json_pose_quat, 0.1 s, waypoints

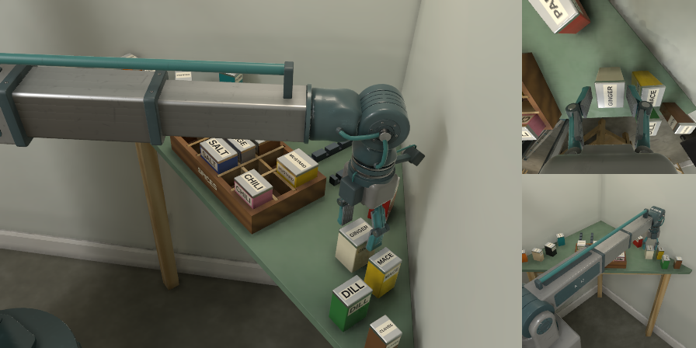R 863 56 74, 0 0 -100, 68 -73 0, 57. Camera 782 -543 711, -11 74 -66, 99 14 0
{"arm": {"position": [0.863, 0.056, 0.074], "rotation": [0.000, -0.930, -0.367, 0.001], "gripper": 0.057}}

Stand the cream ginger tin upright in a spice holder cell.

{"arm": {"position": [0.863, 0.055, 0.068], "rotation": [0.000, -0.932, -0.363, 0.001]}}
